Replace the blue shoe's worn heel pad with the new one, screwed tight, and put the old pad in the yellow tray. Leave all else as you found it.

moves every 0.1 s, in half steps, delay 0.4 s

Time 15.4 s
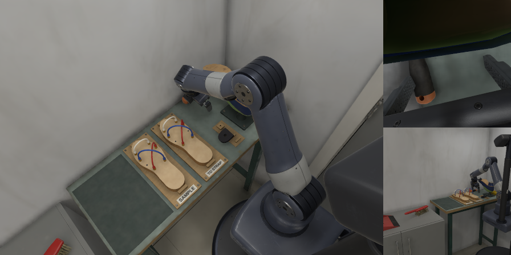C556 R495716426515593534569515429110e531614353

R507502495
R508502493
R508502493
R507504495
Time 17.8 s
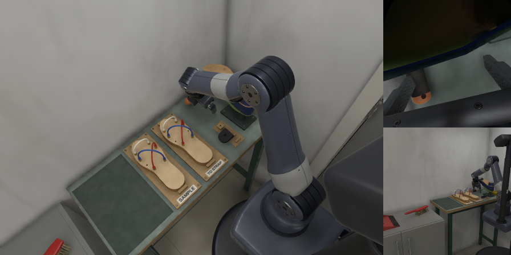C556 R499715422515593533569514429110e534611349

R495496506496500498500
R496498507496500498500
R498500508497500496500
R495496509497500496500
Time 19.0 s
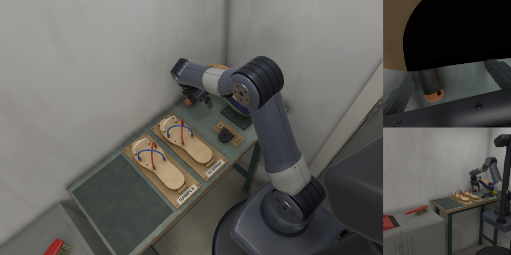C556 R496713426521594527569505428110e530615354

hold
hold
hold
R501500498
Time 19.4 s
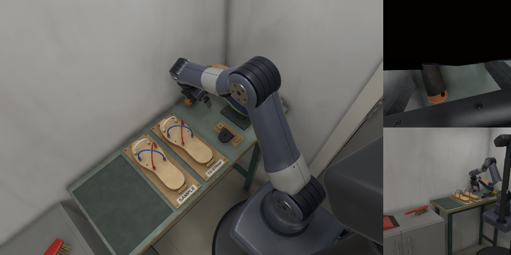C556 R495714428521594527569505428110e529616356

R504502497
R504506497498500499500
R503508499
R502510501
R502508501499500497500
R503508499
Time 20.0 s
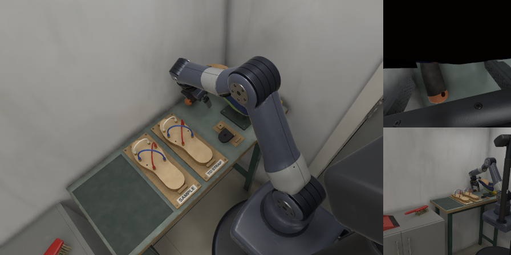C556 R495714428521594527569505428110e529616356

R501508498
R503508499
R503508499498500499500
R503508499
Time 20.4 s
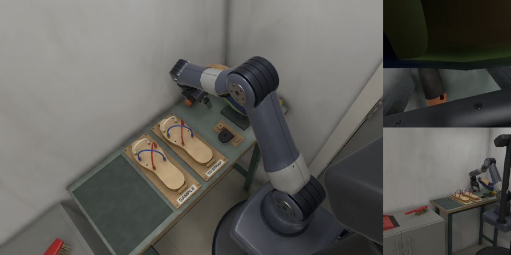C556 R495716428523594526569503428110e528617357

R503508499
R504508497
R503506499
R503502499498500499500
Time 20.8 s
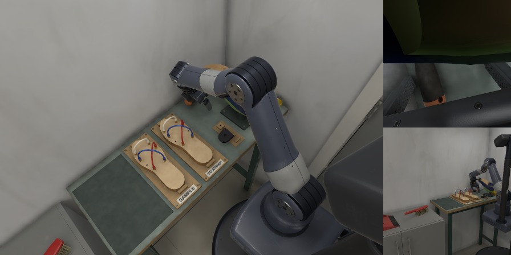C556 R495718428523594525569502428110e527618358

R503500499
hold
hold
R503498499502500501460
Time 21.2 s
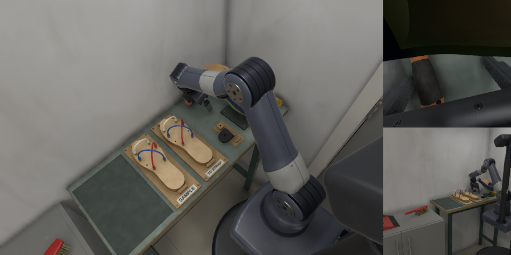C556 R495720428523594525569502428110e527619359

R503498499502500501460
R501498498500500500460
R501500498498500499460
R500500500500500500460
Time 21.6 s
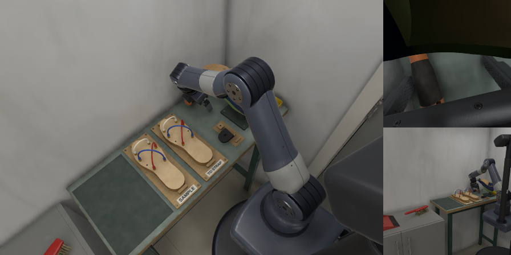C556 R496721428524594524569502428104e527619358

R502498501500500500460
R503498499500500500460
R503498499500500500460
R501498498500500500460
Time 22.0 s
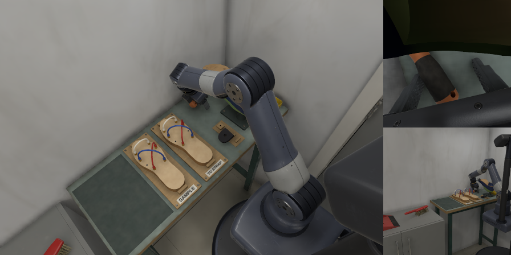C556 R496721428524594524569501428069e527619359

R500498500500500500460
R503498499502500501490
R503498499502500501490
R501498498500500500490
